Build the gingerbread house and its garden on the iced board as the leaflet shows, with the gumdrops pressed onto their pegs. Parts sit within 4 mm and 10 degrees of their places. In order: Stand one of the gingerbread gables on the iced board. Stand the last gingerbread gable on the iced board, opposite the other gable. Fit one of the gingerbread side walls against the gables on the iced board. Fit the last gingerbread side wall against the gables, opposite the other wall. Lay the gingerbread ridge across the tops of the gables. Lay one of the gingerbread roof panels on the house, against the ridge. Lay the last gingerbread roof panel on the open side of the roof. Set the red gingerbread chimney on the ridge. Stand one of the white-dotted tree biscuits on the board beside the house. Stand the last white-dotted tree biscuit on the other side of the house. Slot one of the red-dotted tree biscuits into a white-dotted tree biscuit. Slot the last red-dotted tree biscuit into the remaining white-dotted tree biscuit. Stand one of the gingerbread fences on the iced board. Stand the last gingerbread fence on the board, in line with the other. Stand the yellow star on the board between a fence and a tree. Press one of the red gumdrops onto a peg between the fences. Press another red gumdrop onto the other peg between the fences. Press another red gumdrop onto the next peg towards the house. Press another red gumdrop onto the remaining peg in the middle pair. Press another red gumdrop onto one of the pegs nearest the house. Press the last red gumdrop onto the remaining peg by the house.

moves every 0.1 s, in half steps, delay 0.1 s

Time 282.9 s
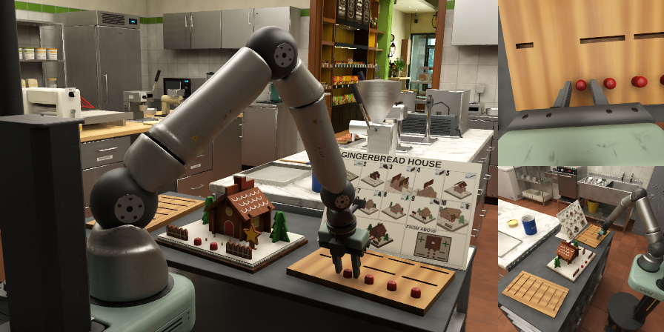C511 R563622530521594527580500440031e511491485

hold
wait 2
R497490500
R493476501
R477468505
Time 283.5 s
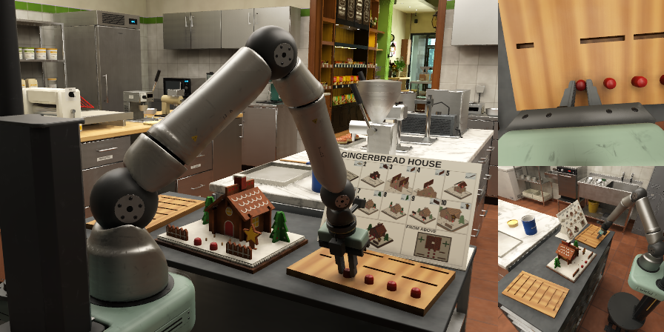C511 R563622530521594528580500440020e510491485

R457468510
R436466516
R417464520
R409464523
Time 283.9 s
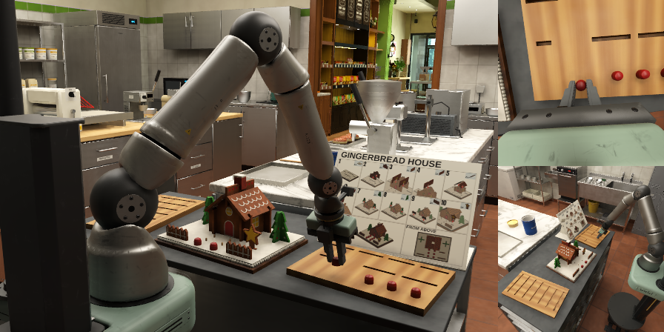C511 R554614532521594528580500440020e501484486

R407468524
R407470527
R409472528
R408476531
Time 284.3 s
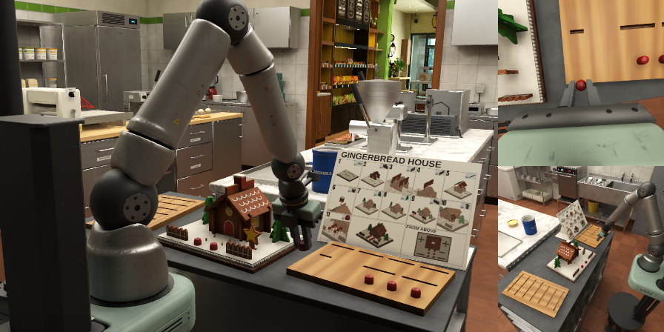C511 R533607538521594528580500440020e485475489

R410480538
R414486545
R415492550
R418498555
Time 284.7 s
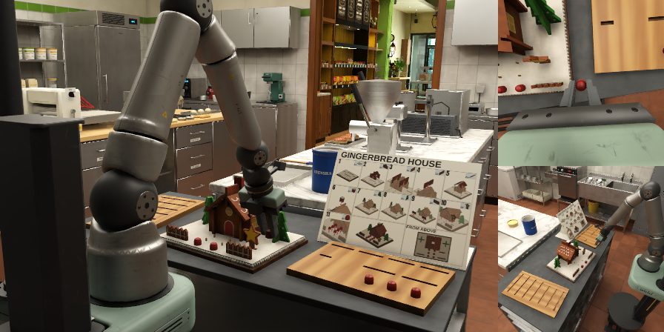C511 R513602546521594528580500440020e468471494

R420502561
R426508567
R430512571
R433516574
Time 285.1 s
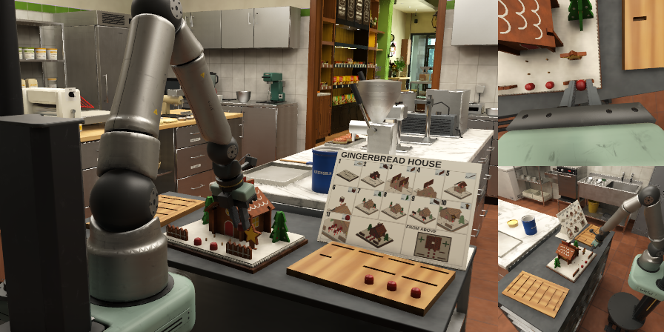C511 R495602560521594527580500440020e453472503

R435520574
R437524576
R440528573e440542548
R447530563
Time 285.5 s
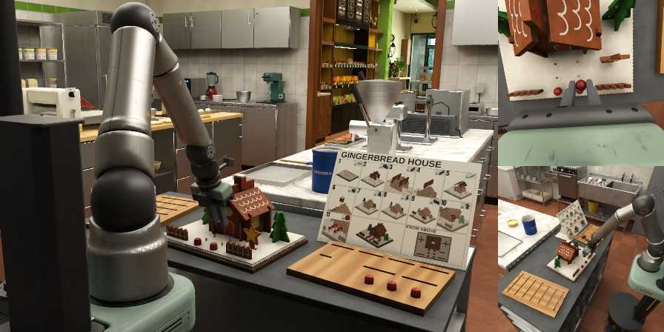C511 R481607576521594527580500440020e440479514

R459532547
R478526526
R491516511
R497506503
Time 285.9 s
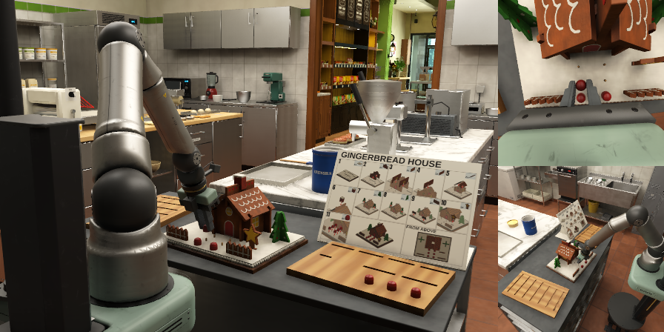C511 R472614587521594527580500440020e431487522

hold
hold
hold
R500512500
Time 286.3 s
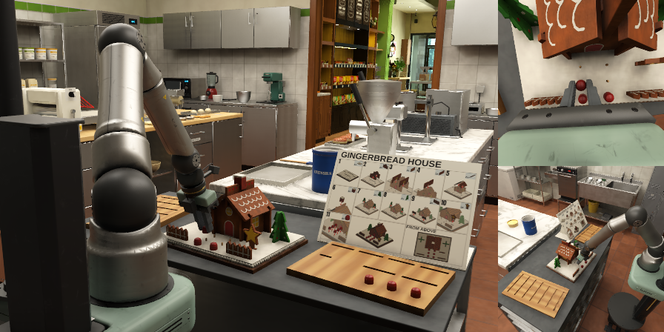C511 R471614587521594527580500440020e431488523

R500524500
R501524501
R501518499
R500514500
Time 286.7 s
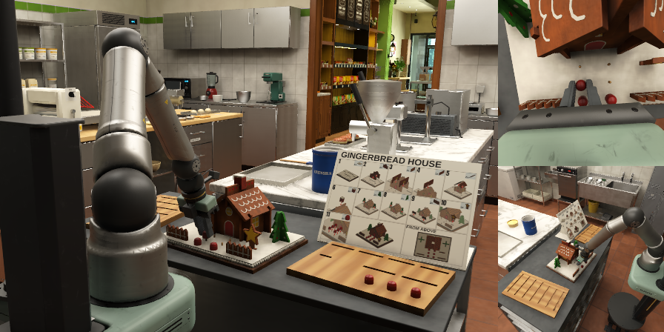C511 R471619587521594527580500440020e433490525

R500512500
R500512500
R500514500
hold
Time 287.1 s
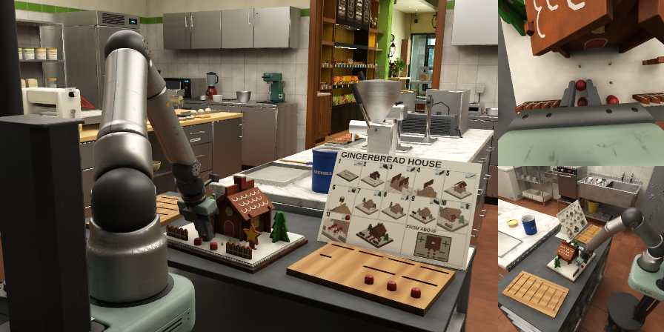C511 R471621587521594528580500440020e434491526

hold
R500512500
hold
hold
R500504500
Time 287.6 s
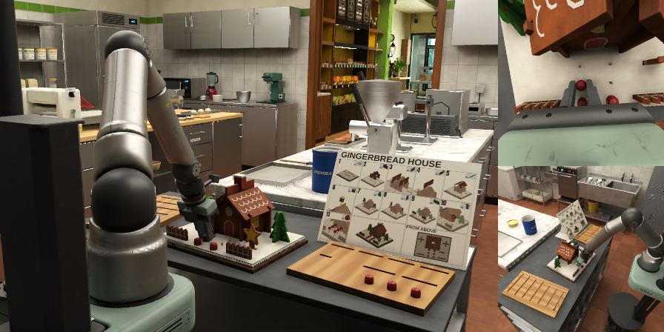C511 R471621587521594528580500440020e434491526

R500496500
R500494500
hold
hold
R500494500500500500512
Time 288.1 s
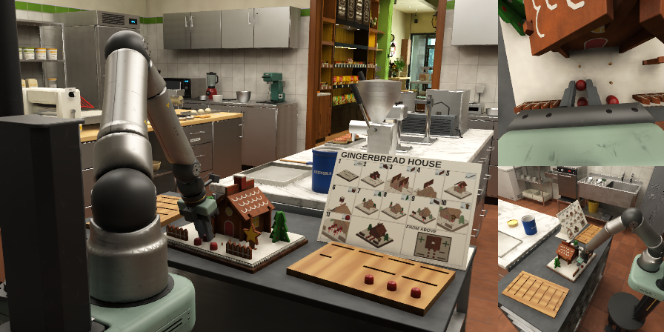C511 R472621587521594527580500440020e434491526

hold
hold
hold
R499492496
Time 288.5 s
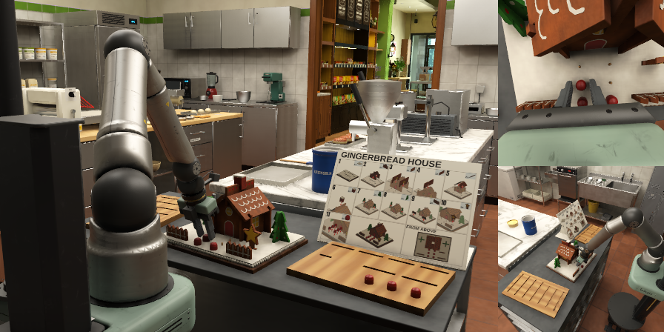C511 R472620588521594527580500440032e433491526

R496476490
R503464480
R518462469
R539466460500500500504
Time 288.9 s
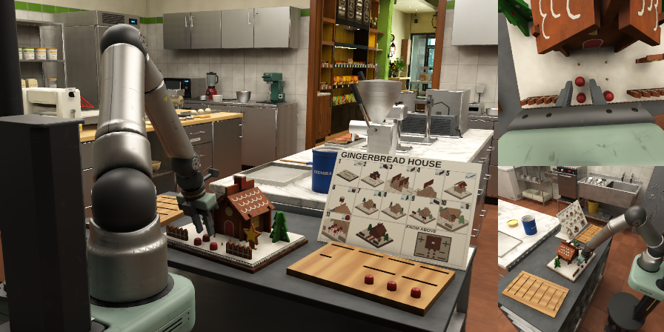C511 R472615585521594527580500440032e433487522

R564472448
R578480440
R584486438
R587490440
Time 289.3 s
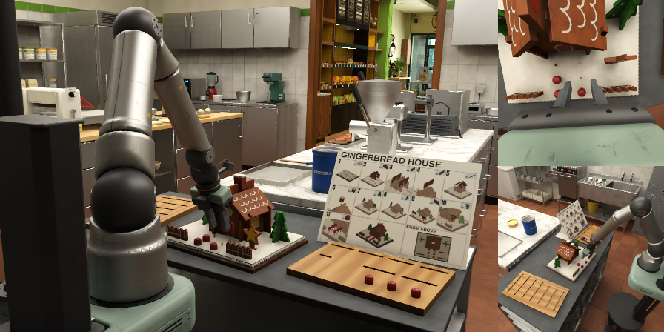C511 R484609574521594528580500440036e444480514

R590496441
R591498439
R590498441
R590498441
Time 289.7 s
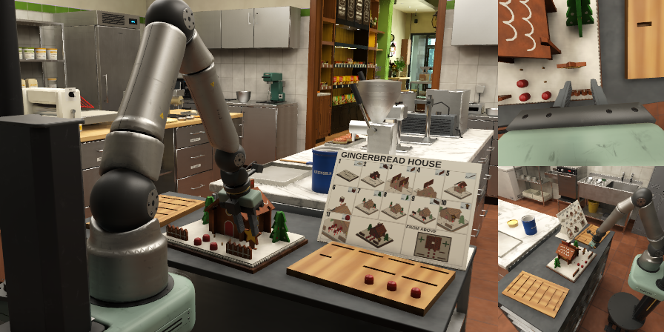C511 R504607560521594527580500440036e462476506

R591498439
R591498439
R591498442
R591498442
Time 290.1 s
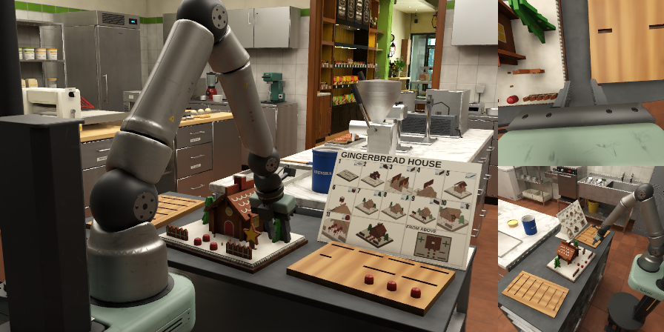C511 R524607547521594527580500440036e479475496

R591498439
R591498439
R590500441
R590500441e545516463
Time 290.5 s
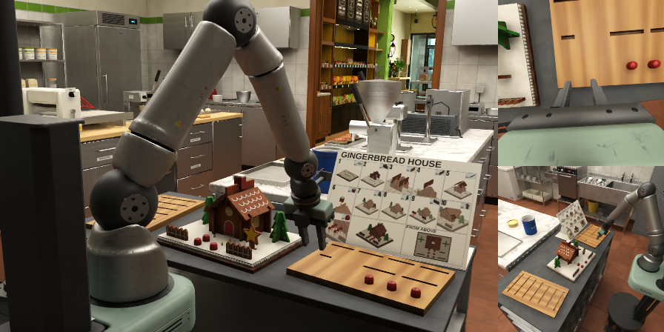C511 R545607534520594527580500440036e492477485

R591504442
R582510450
R571516461
R547518477
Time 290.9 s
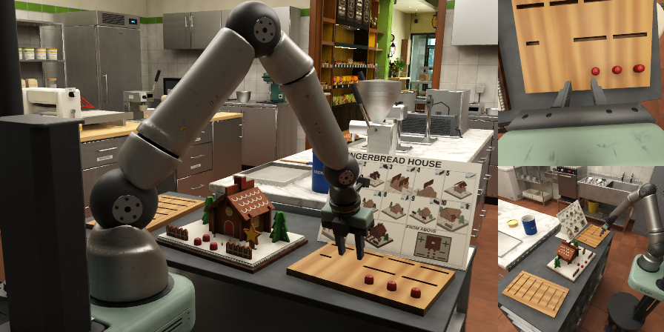C511 R565608521520594527580500440036e503482477

R524514491
R507508499
hold
hold
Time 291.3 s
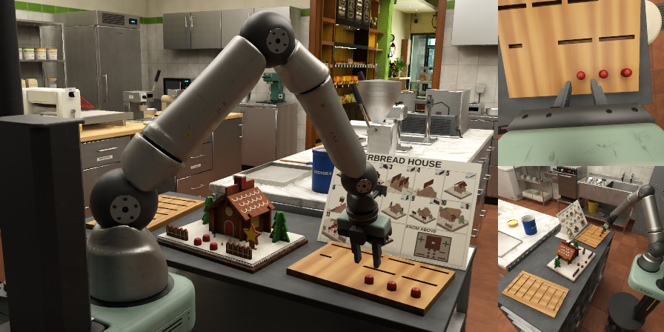C511 R571611518520594528580500440036e508486475

hold
R505520506
R508540512
R511546514
